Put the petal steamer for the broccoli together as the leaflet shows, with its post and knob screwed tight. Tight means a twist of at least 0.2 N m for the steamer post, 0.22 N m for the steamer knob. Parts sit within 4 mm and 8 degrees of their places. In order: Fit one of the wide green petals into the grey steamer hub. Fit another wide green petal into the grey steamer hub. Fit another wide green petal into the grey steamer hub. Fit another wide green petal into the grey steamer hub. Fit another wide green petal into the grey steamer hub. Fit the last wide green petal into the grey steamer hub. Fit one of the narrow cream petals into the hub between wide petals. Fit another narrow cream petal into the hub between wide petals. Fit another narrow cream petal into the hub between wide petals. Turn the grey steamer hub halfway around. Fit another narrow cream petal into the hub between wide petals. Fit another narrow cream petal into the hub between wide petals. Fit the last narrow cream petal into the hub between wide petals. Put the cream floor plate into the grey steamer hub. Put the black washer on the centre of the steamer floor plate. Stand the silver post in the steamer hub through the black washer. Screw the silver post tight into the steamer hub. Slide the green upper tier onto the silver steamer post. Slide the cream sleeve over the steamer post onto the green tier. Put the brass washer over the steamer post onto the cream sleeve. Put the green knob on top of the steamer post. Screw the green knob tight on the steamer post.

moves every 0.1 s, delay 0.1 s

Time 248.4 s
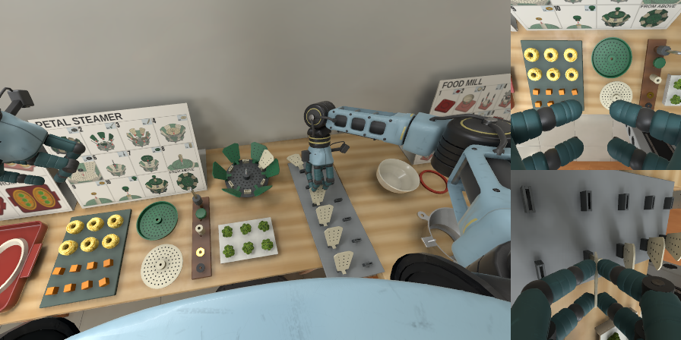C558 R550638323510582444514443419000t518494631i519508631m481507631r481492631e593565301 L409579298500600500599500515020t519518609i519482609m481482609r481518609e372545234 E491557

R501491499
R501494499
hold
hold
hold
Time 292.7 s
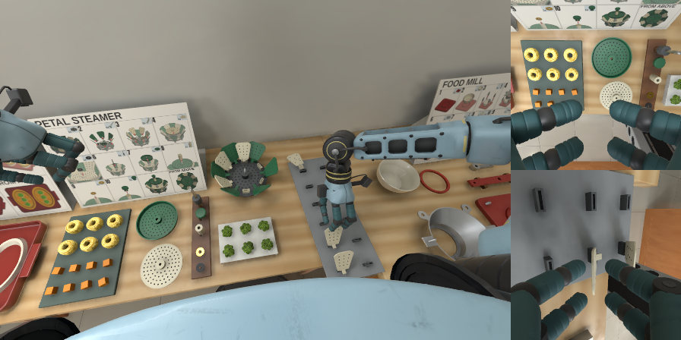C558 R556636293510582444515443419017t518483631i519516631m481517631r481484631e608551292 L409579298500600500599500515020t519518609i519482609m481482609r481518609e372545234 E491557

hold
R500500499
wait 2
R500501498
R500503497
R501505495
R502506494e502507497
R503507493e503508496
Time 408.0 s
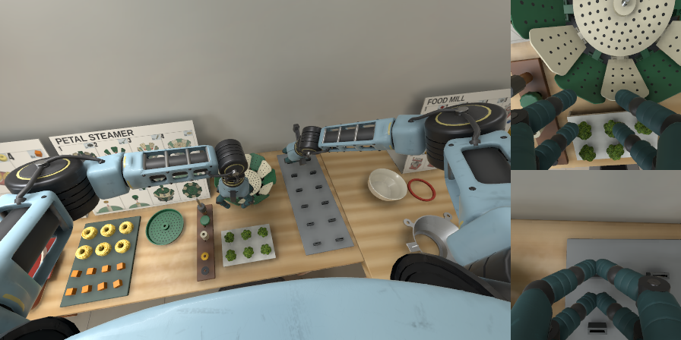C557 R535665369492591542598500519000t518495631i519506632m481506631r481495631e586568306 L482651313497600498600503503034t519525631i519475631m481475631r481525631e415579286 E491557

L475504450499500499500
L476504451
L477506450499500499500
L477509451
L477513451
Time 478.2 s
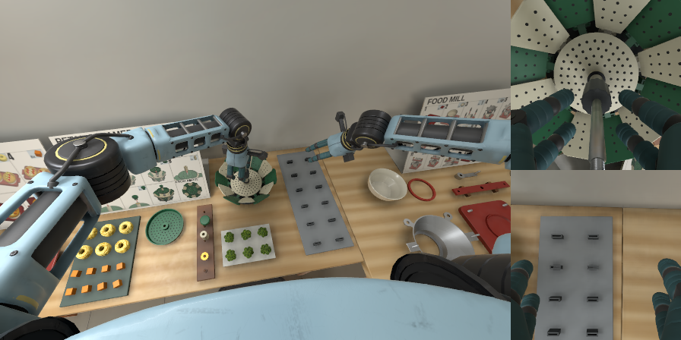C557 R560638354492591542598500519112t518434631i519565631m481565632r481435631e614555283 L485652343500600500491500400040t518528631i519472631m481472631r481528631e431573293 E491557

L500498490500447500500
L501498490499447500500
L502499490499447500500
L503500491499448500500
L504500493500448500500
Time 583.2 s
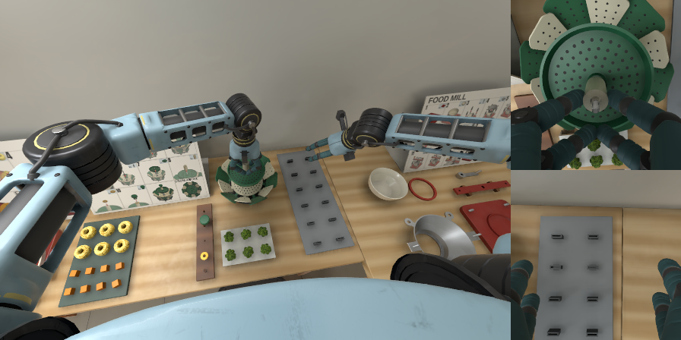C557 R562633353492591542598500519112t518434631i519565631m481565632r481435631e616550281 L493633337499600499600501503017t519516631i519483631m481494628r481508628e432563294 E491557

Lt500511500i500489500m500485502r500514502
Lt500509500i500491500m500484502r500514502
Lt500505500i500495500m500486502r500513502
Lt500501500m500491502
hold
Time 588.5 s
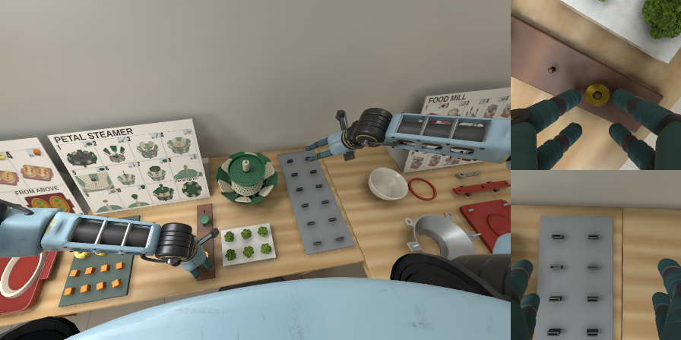C557 R562633354492591542598500519112t518434631i519565631m481565632r481435631e616550282 L456668275499600500559501420031t519524631i519477631m481477631r481523631e392574269 E491557

hold
hold
hold
L499500498
L499500497
L498501497
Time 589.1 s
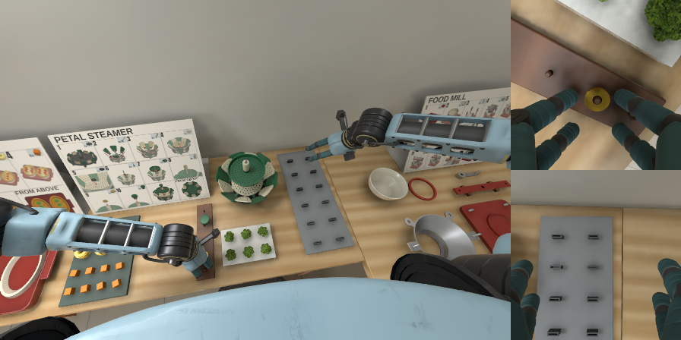C557 R562633354492591542598500519112t518434631i519565631m481565632r481435631e616550282 L456669275499600500559501420032t519524631i519476631m481476631r481524631e392574269 E491557

L498501497
hold
hold
hold
Lt500494500i500504500m500505500r500495500
hold
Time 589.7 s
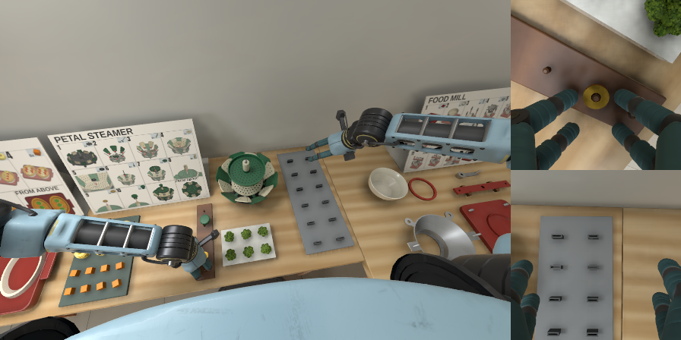C557 R562633354492591542598500519112t518434631i519565631m481565632r481435631e616550282 L456669275499600500559501420032t519524631i519476631m481476631r481524631e392574269 E491557

Li500504500m500505500r500495500
Lt500496500i500504500m500505500r500495500
Lt500497500i500504500m500504500r500496500
Lt500499500i500501500m500501500r500499500
Lt500496499i500504499m500504499r500496499
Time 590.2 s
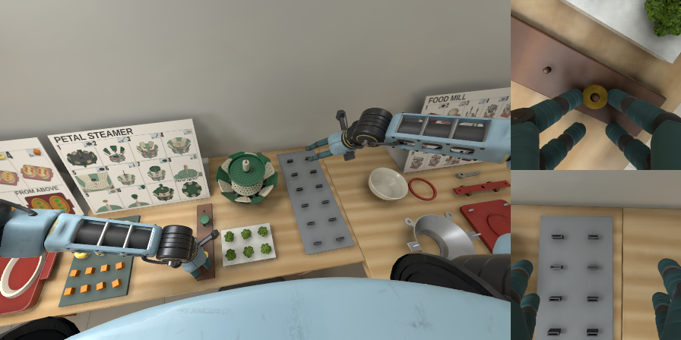C557 R562633354492591542598500519112t518434631i519565631m481565632r481435631e616550282 L456669275499600500559501420020t519517631i519481631m481483631r481517631e392574269 E491557

hold
Lt500495499i500505499m500505499r500495499
Li500506499
hold
Lt500497499i500505499
Lt500498499i500504499m500499500r500501500
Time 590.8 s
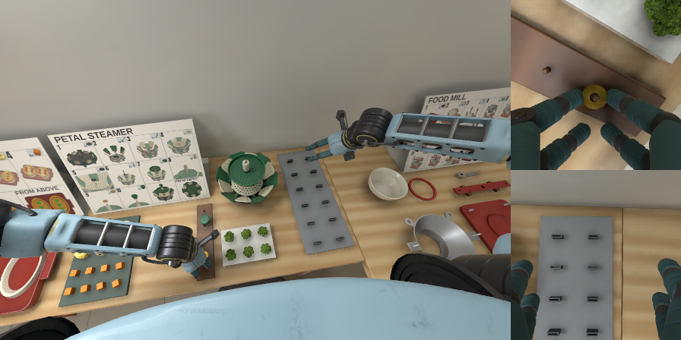C557 R562633354492591542598500519112t518434631i519565631m481565632r481435631e616550282 L456669275499600500559501420019t519516631i519481631m481488630r481512630e392574269 E491557

Li500503499m500498500r500502500
L500500499
Lt500498499i500502499m500498500r500502500
L500499499t500497499i500504499m500499500r500499500
L500497499i500506498m500502499
L500495499
L500494498t500497499r500498499
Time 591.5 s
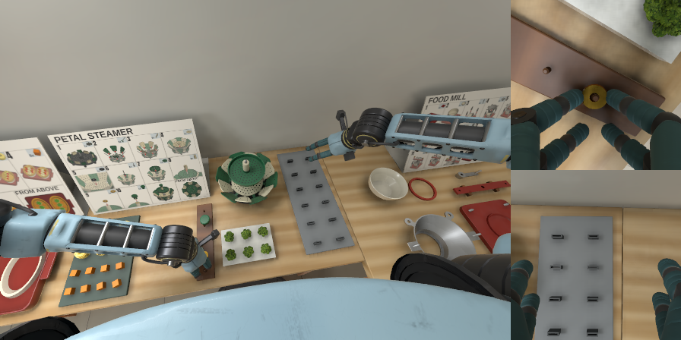C557 R562633354492591542598500519112t518434631i519565631m481565632r481435631e616550282 L456669275499600500559501420019t519516631i519481631m481486630r481513630e392574269 E491557

L499493498m500501500
L500492499
L500489500
L501485501
L502479503
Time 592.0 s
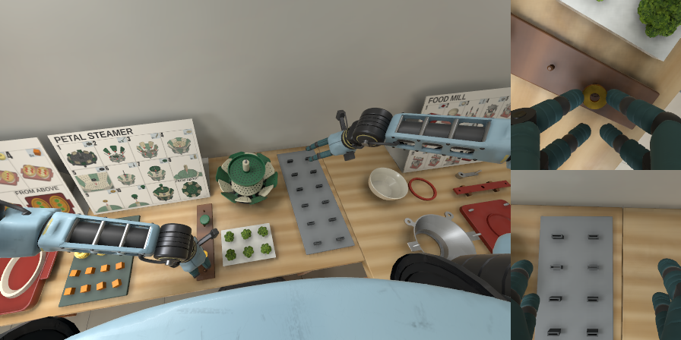C557 R562633354492591542598500519112t518434631i519565631m481565632r481435631e616550282 L456666275499600500559501420019t519516631i519481631m481488629r481512629e391573269 E491557

L504473506
L508468510
L510466516500499500500
L511467521500497500500
L512467523500493500500
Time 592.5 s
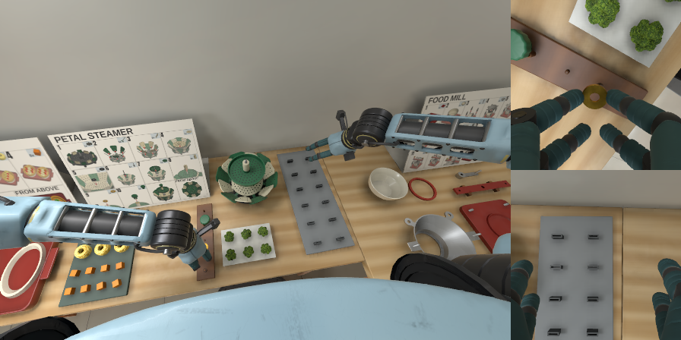C557 R562633354492591542598500519112t518434631i519565631m481565632r481435631e616550282 L459654279499600501560501420019t519516631i519481631m481488629r481512629e390568270 E491557

L513467523500489500500
L514468523500484500500
L515470523500481500500
L515472522500480499500e511489514
L514474520500479499500
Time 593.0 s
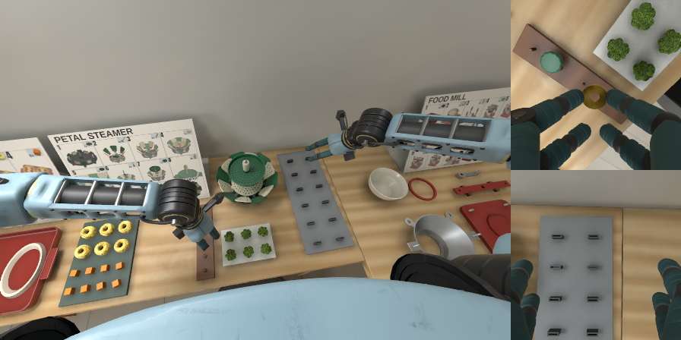C557 R562633354492591542598500519112t518434631i519565631m481565632r481435631e616550282 L464641289499600500574501433019t519516631i519481631m481488629r481512629e393563275 E491557

L513476518500479500500
L513479518500478500500
L513482518500478500500
L513484518500478500500
L513486519500478500500
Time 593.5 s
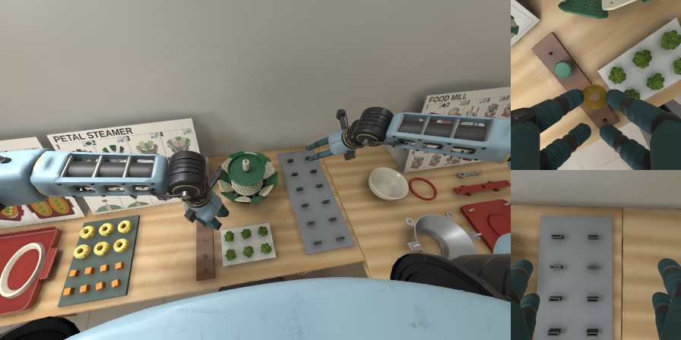C557 R562632354492591542598500519112t518434631i519565631m481565632r481435631e616550281 L471631297499600499592500461019t519516631i519481631m481488629r481512629e398559281 E491557

L514487520500478500500
L515487521501478499500
L516486522501479499500
L517487523501479500500
L517488527500479500500
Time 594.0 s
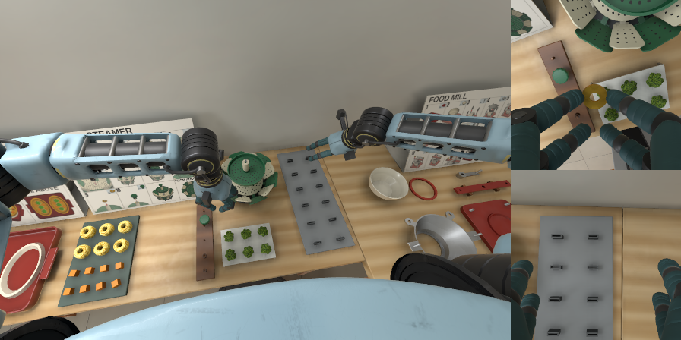C557 R562632354492591542598500519112t518434631i519565631m481565632r481435631e616550281 L476626306500600499599500488019t519516631i519481631m481488629r481512629e403559284 E491557

L518490530500478500500
L519491532501479500500
L521493533501480499500
L521495534501482499500
L521498534501486499500
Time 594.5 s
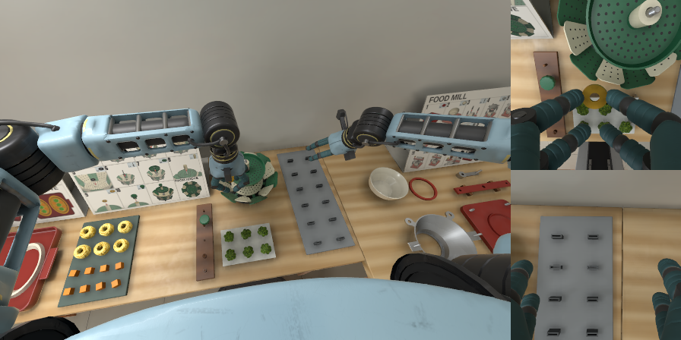C557 R562632353492591542598500519112t518434631i519565631m481565632r481435631e616550281 L484623318500600499599501517019t519516631i519481631m481488629r481512629e413558290 E491557

L520501535501491500500
L519503534
L516503531501498500500
L513503525
L510503518
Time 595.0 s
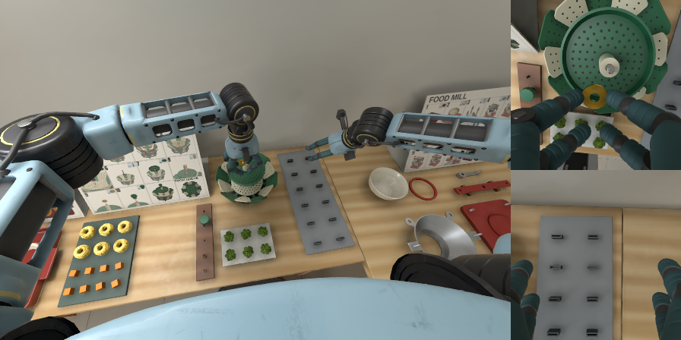C557 R562632353492591542598500519112t518434631i519565631m481565632r481435631e616550281 L492623332500600498596501528019t519516631i519481631m481488629r481512629e426559294 E491557

L507502511
hold
hold
hold
L499500499
L499500499501500500500
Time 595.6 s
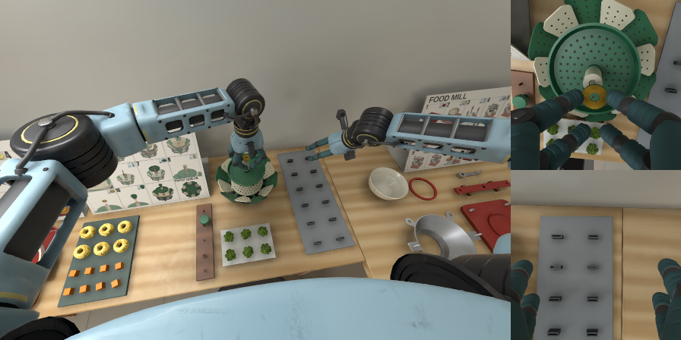C557 R562632353492591542598500519112t518434631i519565631m481565632r481435631e616550281 L495624337500600499596500528019t519516631i519481631m481488629r481512629e431560295 E491557

hold
hold
L498500500
L498502500501500501500
L497504501
L498505500
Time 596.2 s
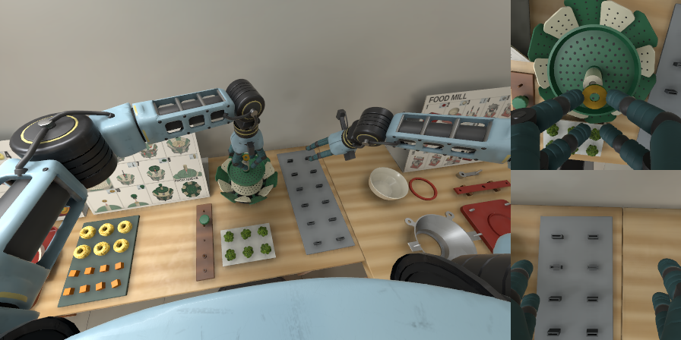C557 R562632353492591542598500519112t518434631i519565631m481565632r481435631e616550281 L495624337500600500596500528019t519516631i519481631m481488629r481512629e431560295 E491557

hold
L498502499
hold
hold
hold
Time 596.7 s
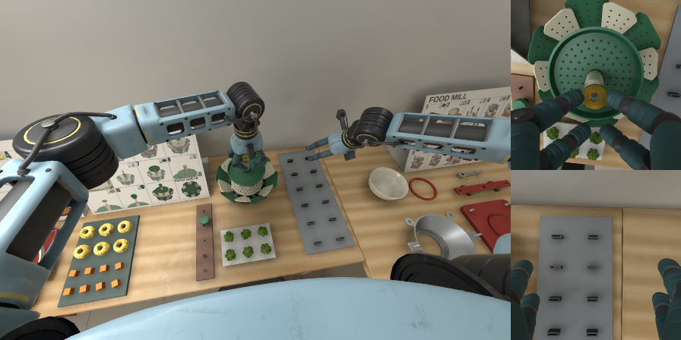C557 R562632353492591542598500519112t518434631i519565631m481565632r481435631e616550281 L494626337499600500596501528019t519516631i519481631m481488629r481512629e431560295 E491557

hold
hold
hold
L499499498
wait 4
L498500498
L498501498
L498502498
L499502499
L499502499
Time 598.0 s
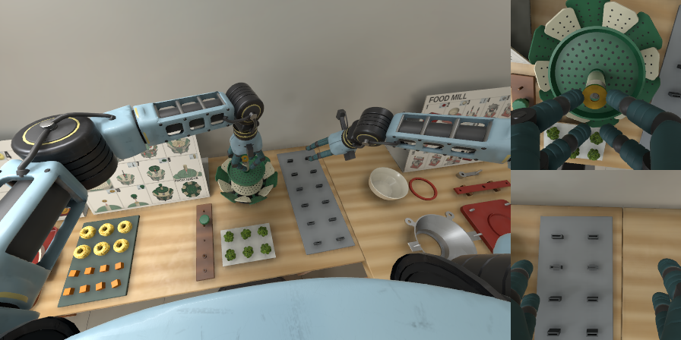C557 R562632353492591542598500519112t518434631i519565631m481565632r481435631e616550281 L494626337499600500596501528019t519516631i519481631m481488629r481512629e431560295 E491557

L500503499
L499503499
L499503499
L499503499
L499503499
